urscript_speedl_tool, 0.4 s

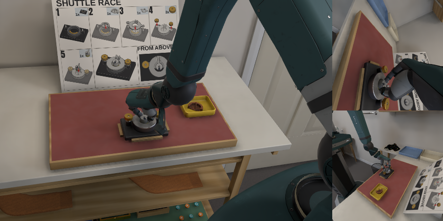R -4 613 750, 17 90 41, -88 -5 47, 6, tips 14 31 124, 16 60 125, 7 45 64. Base. Camera 689, 6 62 79, 100 -9 0

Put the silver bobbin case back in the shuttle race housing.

speedl(in_tool([-0.004, 0.000, -0.007, 0.00, 0.00, 0.00]), a=5)
rq_move(255)
set_thumb([0.000, 0.000, 0.000])
set_index([0.000, 0.002, 0.003])
set_middle([0.001, -0.002, 0.006])
set_base([0.000, 0.000, 0.000])
